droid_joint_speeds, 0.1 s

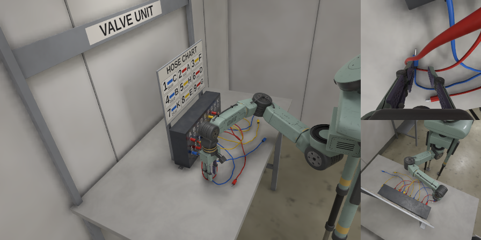R joints 33 104 -81 106 106 -94 93, 664 175 32, 0 0 -100, -32 -95 0, 33. Torso joints 589. Base. Camera 267 990 934, 46 -70 -54, -87 -48 -11

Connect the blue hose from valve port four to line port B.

[-0.02, -0.03, -0.02, -0.02, -0.03, 0.02, -0.03, 0.72, 0.000, 0.000, 0.000, 0.00]
